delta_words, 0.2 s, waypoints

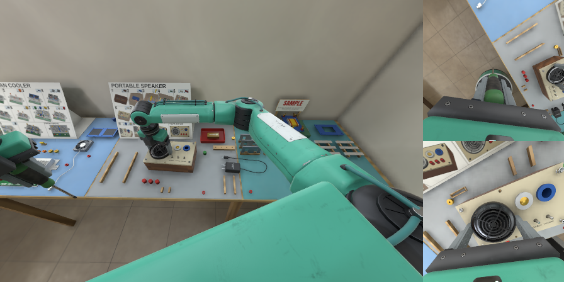R -240 524 406, 1 100 0, 96 -1 -27, 95. L -455 340 171, -3 100 2, 68 1 73, 29. Base. Head -20 49. Camera 612, 0 75 66, 100 0 0

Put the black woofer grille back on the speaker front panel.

R away 1 tipaway 0 open 15 L right 0 close 29 B500500500 E500500
